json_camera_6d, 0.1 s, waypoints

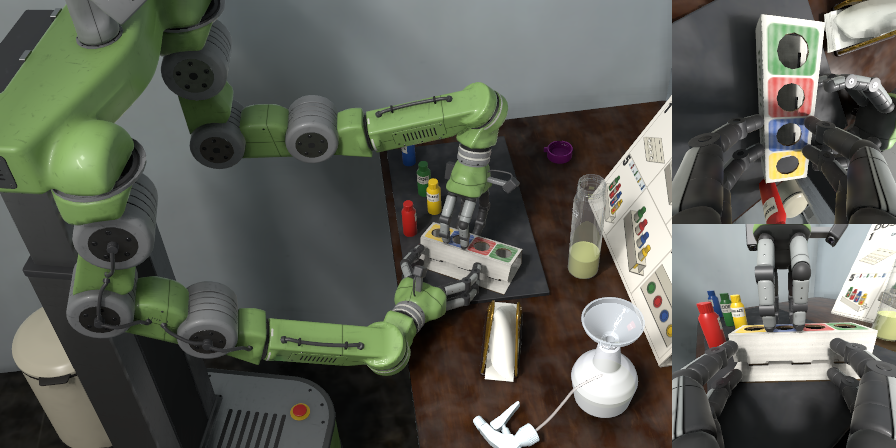R 209 80 1780, 51 -53 68, 86 28 -42, 100, tips 18 -58 146, 18 58 146, -18 58 146, -18 -58 147. L 241 18 1800, -8 90 44, -49 35 -80, 43, tips 18 29 147, 18 -30 147, -18 -30 147, -18 30 146. Base. Camera 1358, -11 -71 -70
{"right": {"position": [0.209, 0.080, 1.780], "rotation": [-0.032, -0.800, -0.599, 0.862, 0.281, -0.421], "gripper": 0.100, "thumb": [0.018, -0.058, 0.146], "index": [0.018, 0.058, 0.146], "middle": [-0.018, 0.058, 0.146], "ring": [-0.018, -0.058, 0.147]}, "left": {"position": [0.241, 0.018, 1.800], "rotation": [0.866, 0.276, -0.416, -0.493, 0.346, -0.798], "gripper": 0.043, "thumb": [0.018, 0.029, 0.147], "index": [0.018, -0.030, 0.147], "middle": [-0.018, -0.030, 0.147], "ring": [-0.018, 0.030, 0.146]}, "base": [0.000, 0.000, 0.000]}

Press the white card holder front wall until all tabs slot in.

{"right": {"position": [0.206, 0.089, 1.790], "rotation": [-0.025, -0.810, -0.586, 0.852, 0.289, -0.436], "gripper": 0.101, "thumb": [0.018, -0.058, 0.146], "index": [0.018, 0.058, 0.146], "middle": [-0.018, 0.057, 0.146], "ring": [-0.018, -0.054, 0.147]}, "left": {"position": [0.242, 0.020, 1.801], "rotation": [0.866, 0.278, -0.415, -0.493, 0.341, -0.800], "gripper": 0.041, "thumb": [0.018, 0.029, 0.147], "index": [0.018, -0.028, 0.147], "middle": [-0.018, -0.027, 0.147], "ring": [-0.018, 0.030, 0.147]}, "base": [0.000, 0.000, 0.000]}
